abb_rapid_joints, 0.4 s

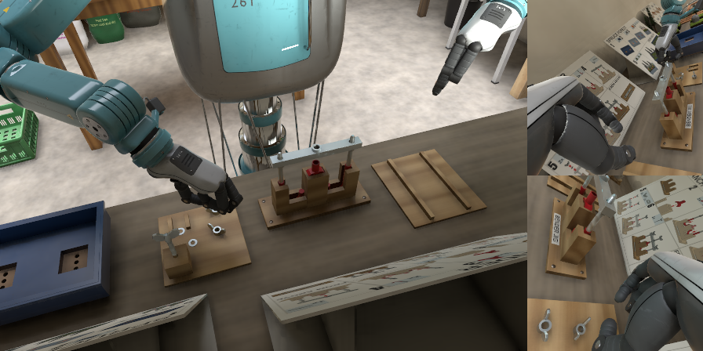R joints 52 55 -62 110 72 -52 -9, 453 -180 82, 1 3 -100, 56 83 3, 15, tips 17 25 106, 17 66 107, 6 44 73. L joints 54 83 -57 122 113 -36 -22, 402 235 207, 1 -37 -93, -66 69 -29, 11, tips 15 -29 124, 15 -65 125, 6 -44 74. Torso joints 359. Base. Camera 856 -161 565, -68 12 -72, 24 97 -6
T_ROB_R: MoveAbsJ [52.1,55.1,-61.5,109.8,72.0,-51.7,-9.4], vmax, fine, tool0;
T_ROB_R: g_MoveTo 14.7;
T_ROB_R: Set_thumb [16.9,25.2,106.1];
T_ROB_R: Set_index [17.4,66.3,107.3];
T_ROB_R: Set_middle [6.2,43.5,73.5];
T_ROB_L: MoveAbsJ [54.0,83.5,-57.5,122.5,113.3,-36.3,-22.4], vmax, fine, tool0;
T_ROB_L: g_MoveTo 10.8;
T_ROB_L: Set_thumb [15.4,-28.7,124.0];
T_ROB_L: Set_index [15.4,-65.3,125.1];
T_ROB_L: Set_middle [6.4,-43.7,73.8];
Set_torso [358.7];
Set_base [0.0,0.0,0.0];

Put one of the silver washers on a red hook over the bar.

T_ROB_R: MoveAbsJ [50.9,54.6,-61.7,96.5,89.7,-53.1,-42.7], vmax, fine, tool0;
T_ROB_R: g_MoveTo 14.5;
T_ROB_R: Set_thumb [17.1,25.8,107.0];
T_ROB_R: Set_index [17.6,68.0,108.0];
T_ROB_R: Set_middle [6.2,43.5,74.6];
T_ROB_L: MoveAbsJ [54.0,83.5,-57.5,122.5,113.2,-36.3,-22.3], vmax, fine, tool0;
T_ROB_L: g_MoveTo 10.5;
T_ROB_L: Set_thumb [15.6,-28.7,124.2];
T_ROB_L: Set_index [15.3,-65.1,125.0];
T_ROB_L: Set_middle [6.3,-43.9,73.6];
